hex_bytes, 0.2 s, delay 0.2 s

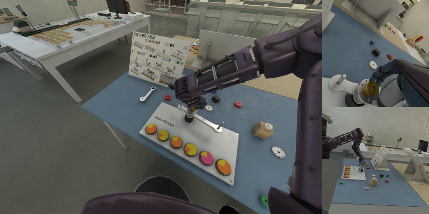R 152 406 321, 0 100 0, 85 0 53, 20, tips 7 23 104, 21 55 105, 5 56 105, -8 34 48, -18 34 44. Base. Camera 511, 0 78 63, 100 0 0

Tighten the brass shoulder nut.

7FB7EC7FB8028028B9F658107FB8088008008008008008008008008008008008008008007FE
